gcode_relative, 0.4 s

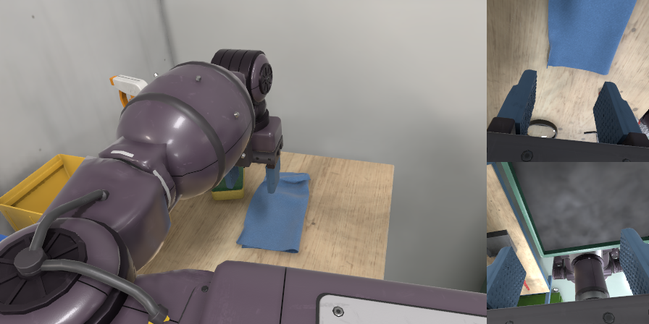R 566 17 1088, 0 0 -100, 0 -100 0, 94. L 440 625 1023, 0 0 -100, 6 -100 0, 58. Camera 14 433 1385, 74 35 -57, 36 -93 -11

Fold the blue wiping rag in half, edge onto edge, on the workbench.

T1 G91 G1 X0.1 Y-0.1 Z0.0
T2 G91 G1 X77.1 Y10.6 Z-36.4 A0.3 B-0.2 C-2.0 S41.2
